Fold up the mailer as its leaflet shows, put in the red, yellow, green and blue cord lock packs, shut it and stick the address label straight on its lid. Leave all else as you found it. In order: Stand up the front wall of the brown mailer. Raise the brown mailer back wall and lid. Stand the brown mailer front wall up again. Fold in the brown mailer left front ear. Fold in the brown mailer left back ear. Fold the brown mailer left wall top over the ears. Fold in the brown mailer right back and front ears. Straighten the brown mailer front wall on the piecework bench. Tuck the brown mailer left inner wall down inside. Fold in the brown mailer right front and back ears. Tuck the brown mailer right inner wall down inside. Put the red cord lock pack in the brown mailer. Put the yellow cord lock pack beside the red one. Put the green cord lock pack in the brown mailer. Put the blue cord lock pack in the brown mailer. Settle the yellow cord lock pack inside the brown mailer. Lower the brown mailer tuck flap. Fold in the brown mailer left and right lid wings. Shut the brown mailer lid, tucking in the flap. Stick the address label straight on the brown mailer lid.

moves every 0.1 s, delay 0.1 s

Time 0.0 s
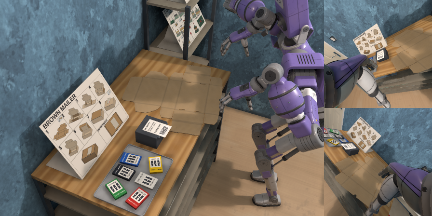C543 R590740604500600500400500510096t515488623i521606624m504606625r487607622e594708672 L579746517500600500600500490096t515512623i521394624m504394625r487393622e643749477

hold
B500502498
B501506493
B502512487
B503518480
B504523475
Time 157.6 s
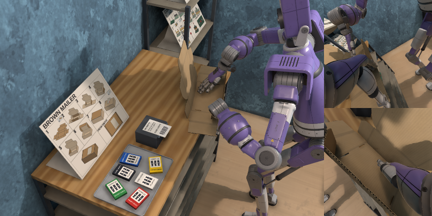C543 R578805614532595499405532500030t555604574i527644597m504653602r482645597e636757672 L572803547498600500473500404096t515512623i521394624m504394626r488393621e606769468

L492499513500495500500
L492500515
L493500515r499499500
L495500515
L496500515
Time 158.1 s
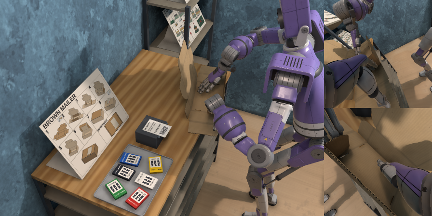C543 R578805614532595499405532500030t555604574i527644597m504653602r482645597e636757672 L567802555499600500481499402096t515512623i521394624m505395626r487393622e600773475

L497500510m499498499r501501500
hold
hold
hold
hold
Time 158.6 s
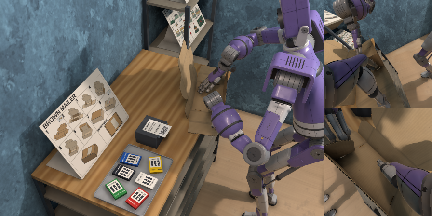C543 R578805614532595499405532500030t555604574i527644597m504653602r482645597e636757672 L566802559499600500481500402096t515512623i521394624m504394625r487394622e598775478

Lm500498500
hold
hold
hold
Rm501476519
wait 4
Lm499500500
Rm502476520
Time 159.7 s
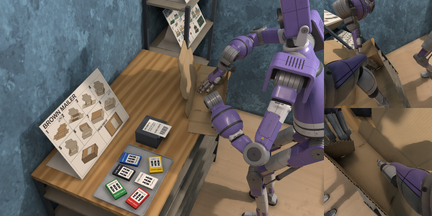C543 R578805614532595499405532500030t555604574i527644597m504653601r482645597e636757672 L566802559499600500481500402096t515512623i521394624m504393625r487394622e598775478

hold
Lm500500499
hold
Rm502475521 Lm501499500
hold
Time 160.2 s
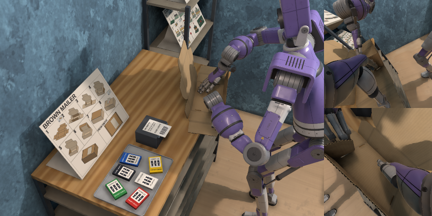C543 R579805614532595499405532500030t555604574i527644597m504654601r482645597e636757672 L566802559499600500481500402096t515512623i521394624m503394625r487394622e598775478

hold
hold
hold
hold
hold
hold
hold
hold
hold
hold
hold
hold
hold
Rm502474521
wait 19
Rm502473521
hold
hold
hold
Rm502474521
hold
hold
hold
Rm502474521
hold
hold
hold
hold
hold
hold
Lm499500499
hold
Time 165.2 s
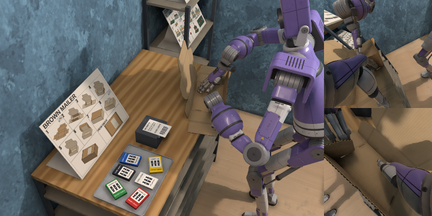C543 R578805614532595499405532500030t555604574i527644597m504653602r482645597e636757672 L566802559499600500481500402096t515512623i521394624m504394625r487394622e598775478

hold
Lm500499500
hold
hold
Rm501475521
hold
Lm501499501
Rm502475520
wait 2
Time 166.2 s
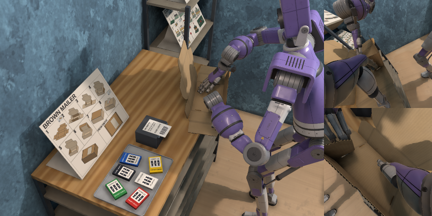C543 R578805614532595499405532500030t555604574i527644597m504653602r482645597e636757672 L566802559499600500481500402096t515512623i521394624m504394626r487394622e598775478

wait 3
Lm500499499
hold
Lm499499499
hold
L498501503
L496501508
L495501512
L496500512m500499500
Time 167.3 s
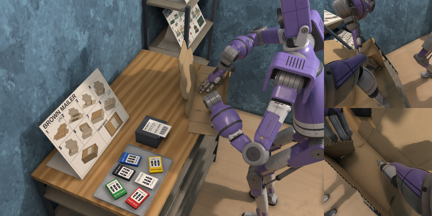C543 R578805614532595499405532500030t555604574i527644597m504653602r482645597e636757672 L566802560499600500481500402096t515512623i521394624m504394625r487394622e597775479

Rm502476519 L498500512
L500500512
L501500512i501498500m500501500
L503500512e500507511
L504501511
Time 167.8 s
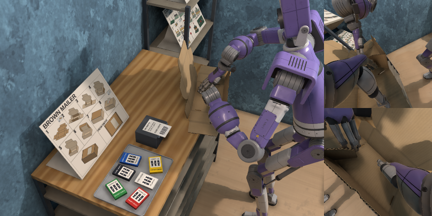C543 R578805614532595499405532500030t555604574i527644597m504653602r482645597e636757672 L565802567499600500481499402096t515512623i521395624m504393625r487394622e594778485

L505501510
L505501509i500497499
L506501507
L505501504i500496498
hold
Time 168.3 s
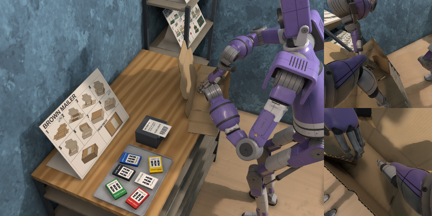C543 R578805614532595499405532500030t555604574i527644597m504653602r482645597e636757672 L568802572499600500481500402096t515512623i521395625m504394625r487394622e594780489

hold
hold
Rm501476520
hold
Li501495498
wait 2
Li501495498
hold
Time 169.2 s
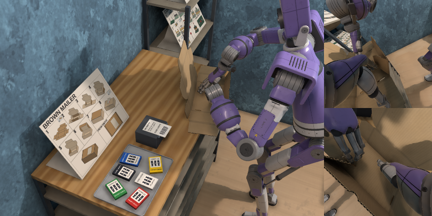C543 R579805614532595499405532500030t555604574i527644597m504654602r482645597e636757672 L569803572499600500481500402096t515512623i521395624m504394625r487394622e594780489

Li501495498
Li501495498
hold
hold
L495499495
